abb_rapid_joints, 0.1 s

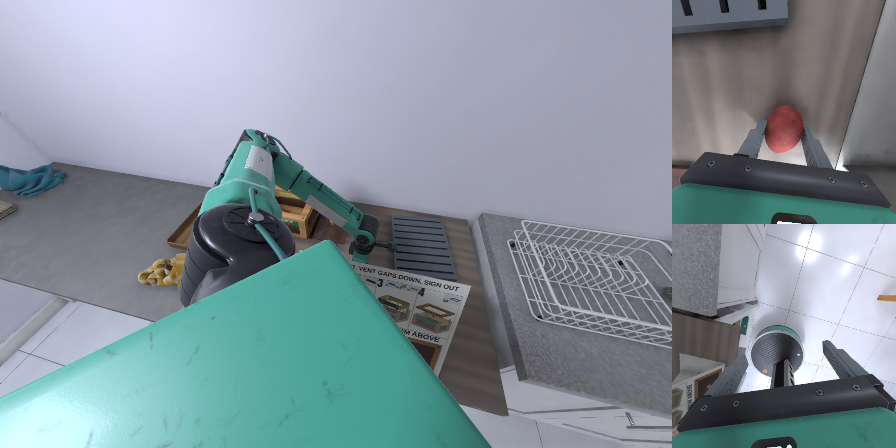R joints 77 73 -78 130 86 -92 76, 429 -331 292, 0 0 -100, -34 -94 0, 110. L joints 58 71 -100 113 61 -58 -1, 404 392 24, 0 0 -100, -80 -61 0, 52. Torso joints 819. Base. Head 58 48. Camera 96 67 748, 35 57 -75, 85 -53 0
T_ROB_R: MoveAbsJ [76.7,73.1,-78.3,129.5,86.4,-91.6,75.7], vmax, fine, tool0;
T_ROB_R: g_MoveTo 110.0;
T_ROB_L: MoveAbsJ [57.6,70.9,-100.0,112.8,60.9,-58.3,-1.3], vmax, fine, tool0;
T_ROB_L: g_MoveTo 51.9;
Set_torso [819.2];
Set_base [0.0,0.0,0.0];
Set_head [58.0,48.1];

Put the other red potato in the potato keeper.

T_ROB_L: MoveAbsJ [57.5,71.2,-100.0,113.0,60.8,-57.8,-1.4], vmax, fine, tool0;
T_ROB_L: g_MoveTo 46.9;
Set_base [0.0,-0.1,0.0];
Set_head [57.9,48.1];
